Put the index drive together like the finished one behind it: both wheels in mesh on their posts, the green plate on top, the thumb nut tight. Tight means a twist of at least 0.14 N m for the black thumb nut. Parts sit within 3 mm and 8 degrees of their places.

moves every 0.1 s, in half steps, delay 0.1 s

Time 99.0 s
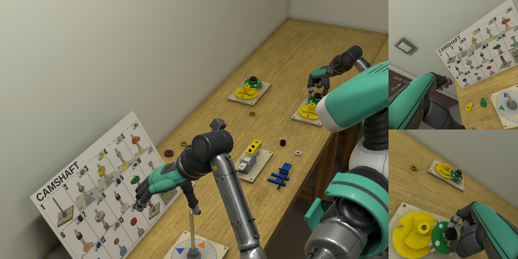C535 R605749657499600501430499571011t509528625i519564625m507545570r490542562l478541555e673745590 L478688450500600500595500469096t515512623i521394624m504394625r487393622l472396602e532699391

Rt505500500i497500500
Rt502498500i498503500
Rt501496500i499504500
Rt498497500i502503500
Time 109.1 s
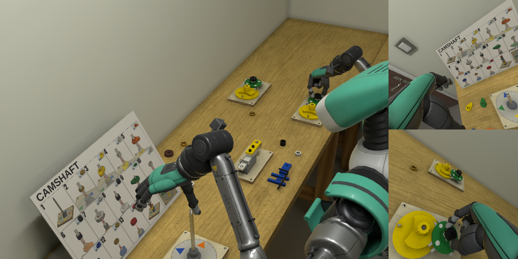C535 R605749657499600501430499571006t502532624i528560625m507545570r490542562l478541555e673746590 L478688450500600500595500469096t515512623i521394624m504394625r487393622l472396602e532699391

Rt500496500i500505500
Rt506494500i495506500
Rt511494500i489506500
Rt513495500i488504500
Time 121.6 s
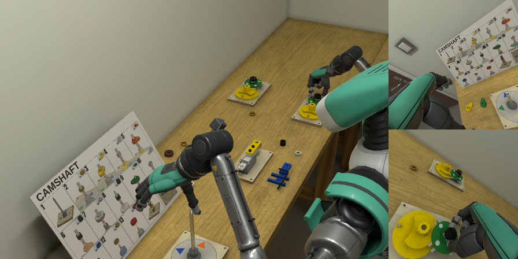C535 R605749657500600501430499571011t511528625i517565625m506544570r490540563l479540557e673746590 L478688451500600500595500468096t515512623i521394624m504394625r487393622l472396602e532699391

Rt504499500i498502500
Rt502496500i500505500
Rt501496500
Rt496498500i505503500
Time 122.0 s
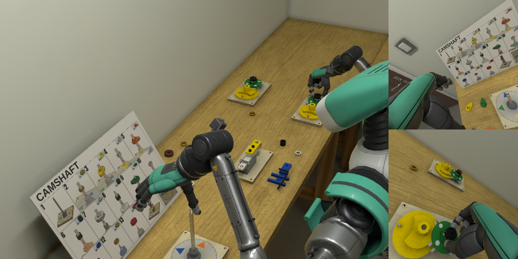C535 R605749657500600501430499571017t514525625i515569625m506544570r490540563l479540557e673745590 L478688450500600500595500468096t515512623i521394624m504394625r487393622l472396602e532699391

Rt489502500i511498500
Rt484506500i514494500
Rt487508499i512492499
Rt495509499i504492499
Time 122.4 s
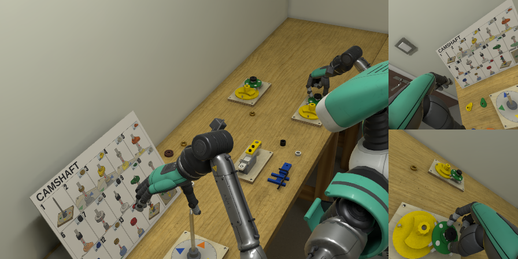C535 R605749657500600501430499571011t499529625i530564625m506544570r490540563l479540557e673745590 L478688450500600500595500469096t515512623i521394624m504394625r487393622l472396602e532699391

Rt504510499i498491498
Rt508510499i494490498
Rt510507500
R500500500t509505500i495494499
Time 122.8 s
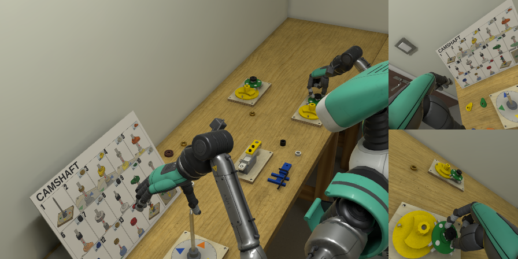C535 R605749657500600501430499571001t500535624i529558625m506544570r490540563l479540557e673745590 L478688450500600500595500468096t515512623i521394624m504394625r487393622l472396602e532699391

Rt509505500i495495498
Rt510505499i495495498
Rt511506498i494495497
Rt512507498i494494497
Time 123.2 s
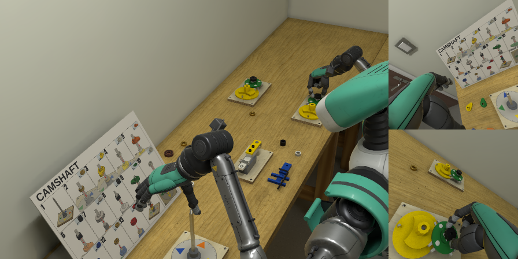C535 R605749657499600501430499571006t504531625i525561625m506544570r490540563l479540557e673746590 L478688450500600500595500468096t515512623i521394624m504394625r487393622l472396602e532699391

Rt511507498i493494497
Rt510509498i494493498
Rt510510498
Rt505500500i497501500
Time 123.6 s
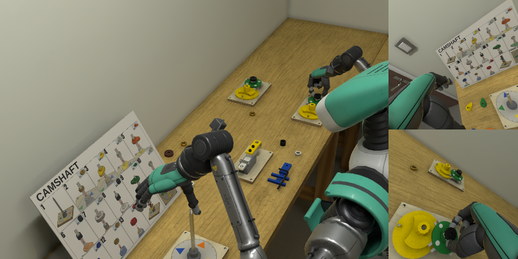C535 R605749657499600501430499571011t512528625i516565625m506544570r490540563l479540557e673746590 L478688450500600500595500468096t515512623i521394624m504394625r487393622l472396602e532699391

Rt503497500i499504500
Rt501496499i499505500
Rt498497499i503504500
Rt491500500i508500500
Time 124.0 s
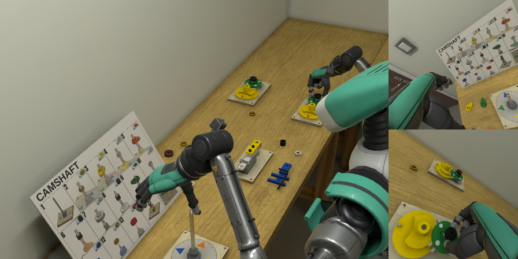C535 R605749657500600501430499571017t514524625i516570625m506544570r490540563l479540557e673746590 L478688450500600500595500469096t515512623i521394624m504394625r487393622l472396602e532699391

Rt486504500i514495500
Rt486508500i514492500
Rt492509500i508492500
Rt501510500i500492499
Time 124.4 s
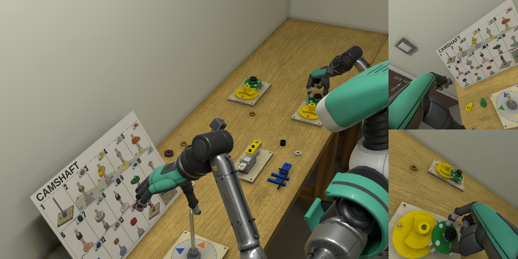C535 R605749657500600501430499571008t498530625i532563626m506544570r490540563l479540557e673746590 L478688450500600500595500468096t515512623i521394624m504394625r487393622l472396602e532699391

Rt507511500i494490498
Rt508510499i493490497
Rt509506500i495494498
Rt509505499
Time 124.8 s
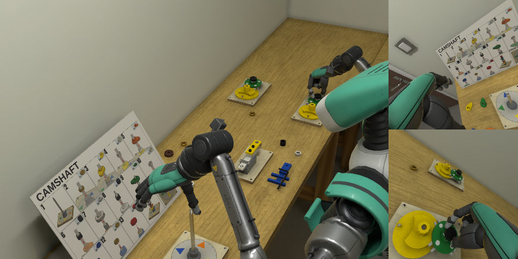C535 R605749657500600501430499571002t500534625i528559625m506544570r490540563l479540557e673746590 L478688450500600500595500468096t515512623i521394624m504394625r487393622l472396602e532699391

R500500500t510505499i495495497
Rt511506498i494495497
Rt511506498i493495497
Rt512506498i494494498
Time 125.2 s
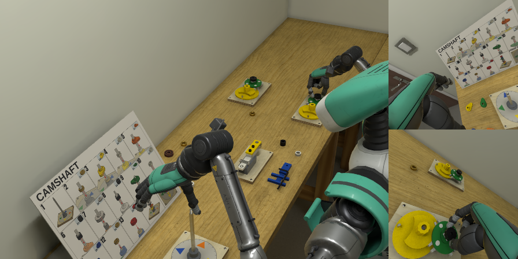C535 R605749657500600501430499571007t505531624i523563625m506544570r490540563l479540557e673746590 L478688451500600500595500468096t515512623i521394624m504394625r487393622l472396602e532699391

Rt511508498i495493498
Rt510509498i496492498
hold
Rt503498500i498502500
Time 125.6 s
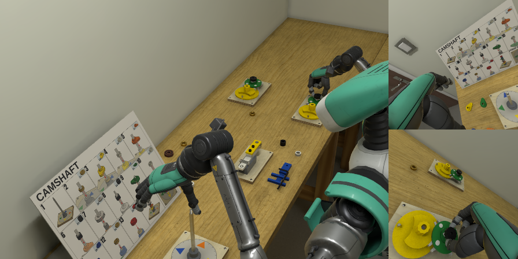C535 R605749657499600501430499571010t513529625i516565625m506544570r490540563l479540557e673746590 L478688451500600500595500468096t515512623i521394624m504394625r487393622l472396602e532699391

Rt502495500i499505500
Rt500495500i501505500
Rt494498500i506502500
Rt487502500i511498500
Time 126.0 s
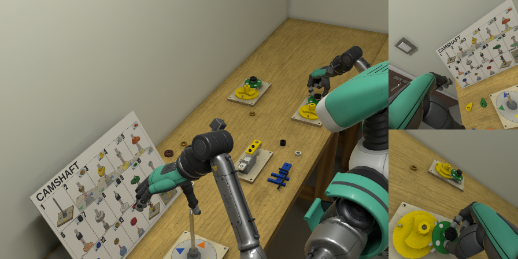C535 R605749657500600501430499571018t513524625i518570625m506544570r490540563l479540557e673746590 L478688450500600500595500469096t515512623i521394624m504394625r487393622l472396602e532699391

Rt485507500i514493500
Rt489509499i510492499
Rt497509499i503492499
Rt505510499i497491498
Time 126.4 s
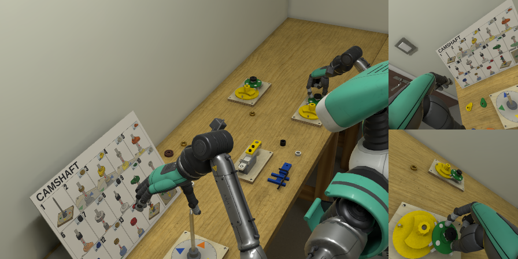C535 R605749657500600501430499571005t498532625i531561625m506544570r490540563l479540557e673746590 L478688450500600500595500468096t515512623i521394624m504394625r487393622l472396602e532699391

Rt508510500i494490498
Rt509506500i495493498
Rt509505500i496494498
Rt509505499i495495498
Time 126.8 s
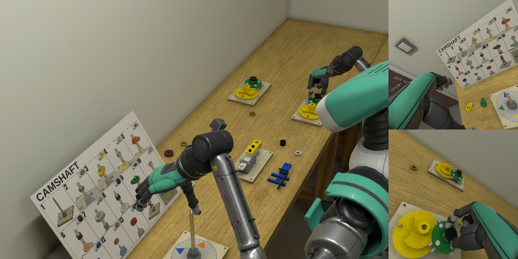C535 R605749657500600501430499571003t501534625i528559625m506544570r490540563l479540557e673746590 L478688450500600500595500468096t515512623i521394624m504394625r487393622l472396602e532699391

Rt510506499i494495498
Rt511506498i493495497
Rt512507498i494494497
Rt512508497i495493497
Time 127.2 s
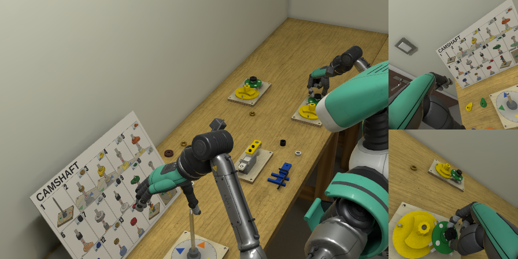C535 R605749657500600501430499571009t506530625i522563625m506544570r490540563l479540557e673746590 L478688450500600500595500469096t515512623i521394624m504394625r487393622l472396602e532699391

Rt511509498i495492498
hold
Rt504500500i497502500
Rt502497500i498504500
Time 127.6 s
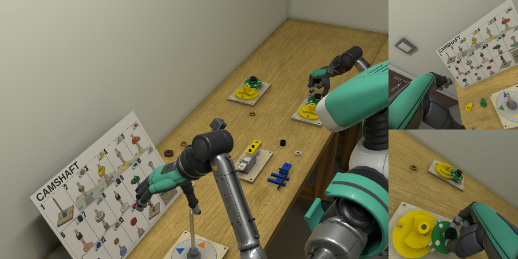C535 R605749657499600501430499571012t513527625i516565625m506544570r490540563l479540557e673746590 L478688450500600500595500468096t515512623i521394624m504394625r487393622l472396602e532699391

Rt502496500i500505500
Rt497498500i504503500
Rt490501500i510500500
Rt485505500i514495500
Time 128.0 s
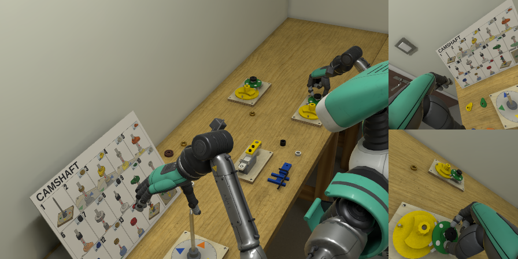C535 R605749657500600501430499571017t510524625i520569625m506544570r490540563l479540557e673746590 L478688450500600500595500469096t515512623i521394624m504394625r487393622l472396602e532699391

Rt486508500i512493500
Rt494508499i506492499
Rt503510499i499491498
Rt508511499i495489498
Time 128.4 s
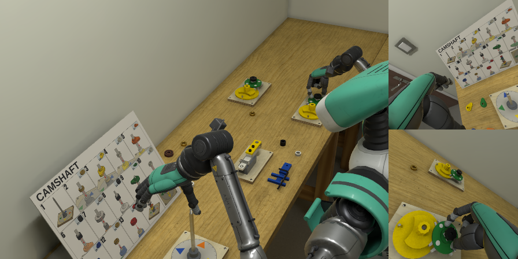C535 R605749657500600501430499571003t499534625i531560625m506544570r490540563l479540557e673746590 L478688450500600500595500468096t515512623i521394624m504394625r487393622l472396602e532699391

Rt509507500i494492498
hold
Rt509505500i495494498
Rt510505499i495495498
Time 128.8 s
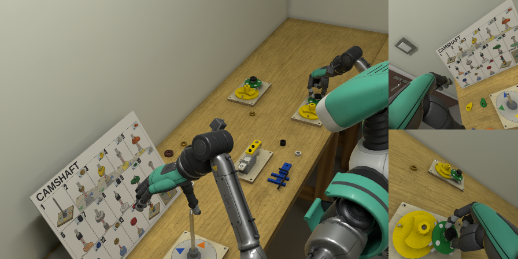C535 R605749657499600501430499571003t501533625i527559625m506544570r490540563l479540557e673746590 L478688450500600500595500468096t515512623i521394624m504394625r487393622l472396602e532699391

Rt511506498i494495497
Rt512506498i494495497
Rt512507498i494494497
Rt511509498i494493498
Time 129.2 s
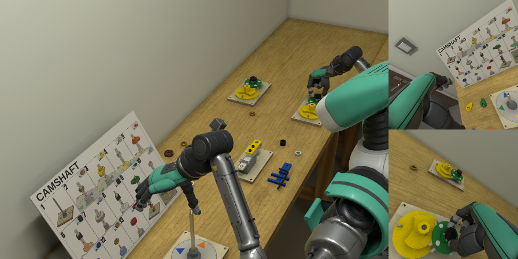C535 R605749657499600501430499571010t508529625i521564625m506544570r490540563l479540557e673746590 L478688451500600500595500468096t515512623i521394624m504394625r487393622l472396602e532699391

Rt510510498
Rt504500500i496501500
Rt502498500i498503500
Rt501495500i499505500
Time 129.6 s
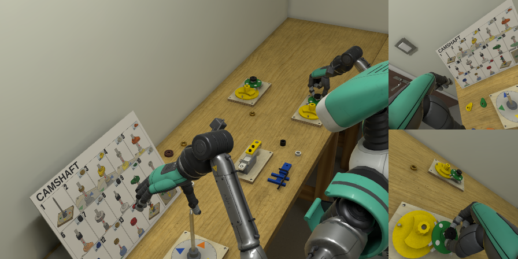C535 R605749657499600501430499571013t513527625i515567625m506544570r490540563l479540557e673746590 L478688451500600500595500468096t515512623i521394624m504394625r487393622l472396602e532699391

Rt499497500i502504500
R500500500t493499500i507501500
Rt487504500i513496500
Rt485507499i514493500
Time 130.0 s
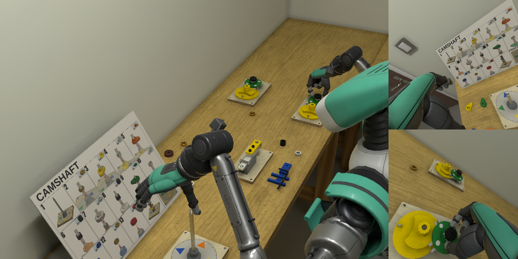C535 R605749657500600501430499571017t507525625i522569626m506544570r490540563l479540557e673746590 L478688450500600500595500469096t515512623i521394624m504394625r487393622l472396602e532699391

Rt490508499i509492499
Rt499509499i502492499
Rt506510500i496490498
Rt509511500i494490498
